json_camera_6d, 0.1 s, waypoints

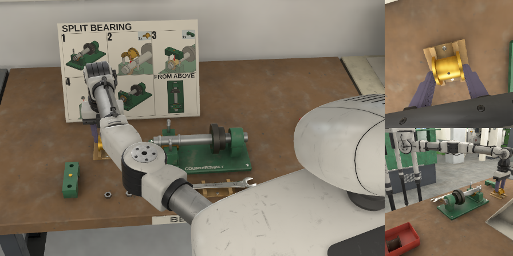R -248 26 1394, -3 73 68, 99 -5 9, 47. Camera 1908, 3 -73 -68
{"arm": {"position": [-0.248, 0.026, 1.394], "rotation": [-0.099, -0.682, 0.724, 0.995, -0.046, 0.093], "gripper": 0.047}}

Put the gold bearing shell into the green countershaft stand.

{"arm": {"position": [-0.249, 0.024, 1.393], "rotation": [-0.090, -0.683, 0.725, 0.995, -0.038, 0.088], "gripper": 0.037}}
